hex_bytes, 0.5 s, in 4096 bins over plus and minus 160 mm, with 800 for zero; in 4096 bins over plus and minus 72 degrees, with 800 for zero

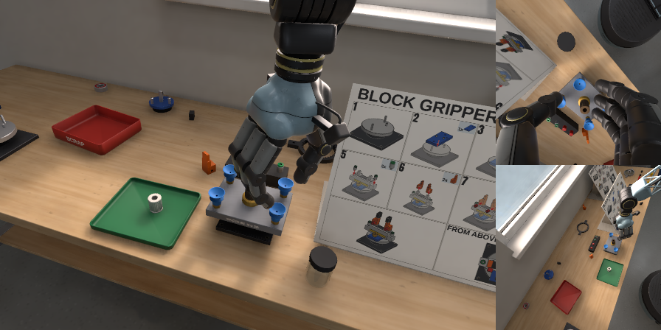R 73 320 384, 0 100 0, -91 0 -42, 57, tips 0 -41 176, 30 38 178, 0 39 178, -30 38 178. Camera 473, 4 61 79, 100 -6 0

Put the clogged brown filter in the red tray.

5BE8D787D800800800A0C800800800800800800800800800800800800
